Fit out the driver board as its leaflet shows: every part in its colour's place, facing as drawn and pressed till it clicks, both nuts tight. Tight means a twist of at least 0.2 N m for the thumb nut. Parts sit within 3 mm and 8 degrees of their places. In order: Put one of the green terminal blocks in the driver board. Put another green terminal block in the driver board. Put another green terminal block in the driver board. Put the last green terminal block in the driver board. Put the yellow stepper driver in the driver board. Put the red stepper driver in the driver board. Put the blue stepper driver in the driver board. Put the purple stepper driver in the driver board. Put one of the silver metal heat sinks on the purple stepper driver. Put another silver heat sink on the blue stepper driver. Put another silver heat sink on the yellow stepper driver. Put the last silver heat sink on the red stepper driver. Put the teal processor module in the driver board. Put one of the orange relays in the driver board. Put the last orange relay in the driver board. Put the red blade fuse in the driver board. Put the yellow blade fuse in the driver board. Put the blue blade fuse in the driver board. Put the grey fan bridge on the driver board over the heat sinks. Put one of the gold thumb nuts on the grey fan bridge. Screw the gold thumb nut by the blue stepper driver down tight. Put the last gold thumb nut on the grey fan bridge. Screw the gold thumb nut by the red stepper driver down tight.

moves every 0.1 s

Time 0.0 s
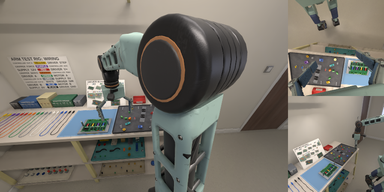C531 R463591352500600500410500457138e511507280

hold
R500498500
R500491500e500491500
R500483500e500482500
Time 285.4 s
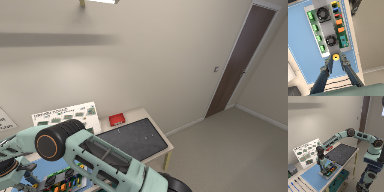C531 R356663299500600500532500405024e439564296

R500500499500553500500
R500500499500553500500
R500500499500554500500
R500500499500554500500
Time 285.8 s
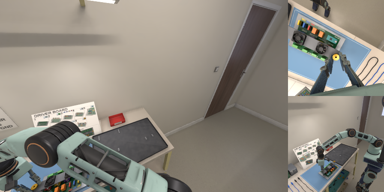C531 R356663299500600500453500412024e438562292

R500500499500553500500
R500500499500553500500
R500500499501553500500
R500500499500554500500
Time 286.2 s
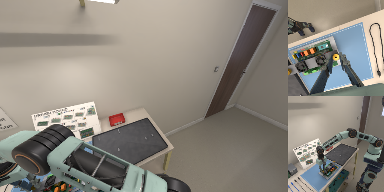C531 R356663299500600500404501473024e437561287

R500500499500553500500
R500500499500553500500
R500500499500554500500
R500500499501554500500
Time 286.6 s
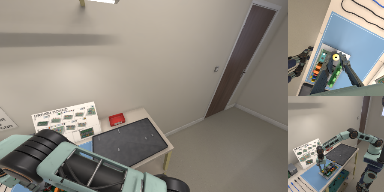C531 R356663299500600500414500551024e436561282

R500500499501554500500
R500500499500553500500
R500500499500553501500
R500500499500550500500
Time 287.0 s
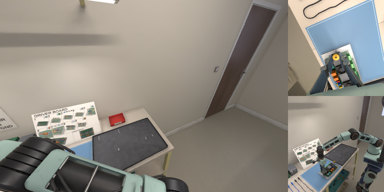C531 R356663299500600500478500597024e435561278

R500500499500531500500
R500500499500510500500
hold
R500500499500500500500
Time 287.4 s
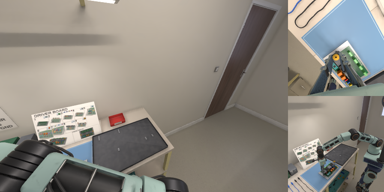C531 R356663299500600500496500600024e435561276

hold
R500500499500499500510
R500500499500499500507
hold
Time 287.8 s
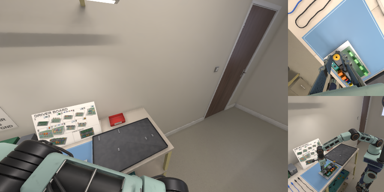C531 R356663299500600500495500600031e435561276

hold
R500500501500496500500
R500500501500478500500
R500500500500458500500
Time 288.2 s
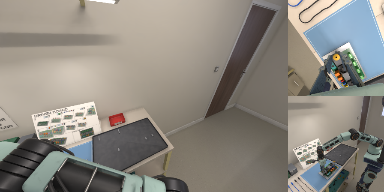C531 R356663299500600500473500596031e435561277

R500500500500448500500e503498514
R500500501500447500500
R500500501500446500500
R500500500500447500500
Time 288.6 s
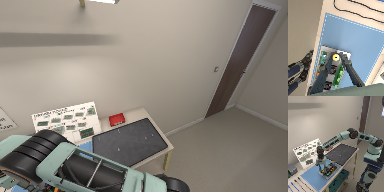C531 R356663299500600500412500547031e436561282

R501500500500447500500
R501500500500446500500
R500500500500447500500
R500500500500448499500
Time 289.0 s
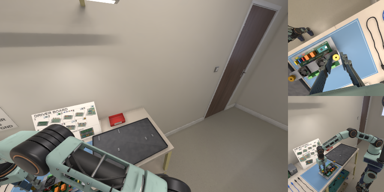C531 R356663299500600500405500469031e437561287

R500500500500447499500
R500500500500446500500
R500500500500446500500
R500500500500447500500
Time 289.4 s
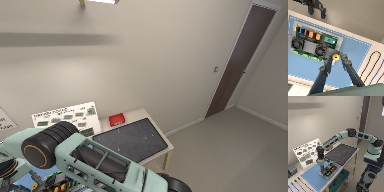C531 R356663299500600501458501409031e438562291

R500500500500447500500
R500501500500447499500
R500500500500448499500
R500500500500447500500
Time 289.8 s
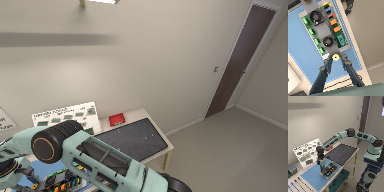C531 R356663299501600501535500406031e439563295

R500500500500447500500
R500500500500446500500
R500500500500447500500e501507513
R501500501500447499500
